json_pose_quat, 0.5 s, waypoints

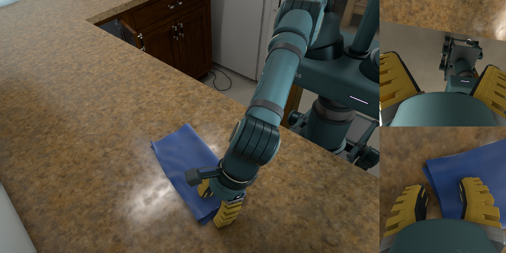R 774 27 18, 34 -19 -92, -32 -94 8, 47. L 475 278 228, 0 0 -100, 0 -100 0, 87. Camera 974 227 550, -44 -55 -71, -72 69 -9
{"right": {"position": [0.774, 0.027, 0.018], "rotation": [0.069, 0.968, -0.154, 0.188], "gripper": 0.047}, "left": {"position": [0.475, 0.278, 0.228], "rotation": [0.000, 1.000, 0.000, 0.000], "gripper": 0.087}}

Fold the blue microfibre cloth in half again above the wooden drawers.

{"right": {"position": [0.770, 0.011, 0.016], "rotation": [0.102, 0.966, -0.157, 0.176], "gripper": 0.006}}
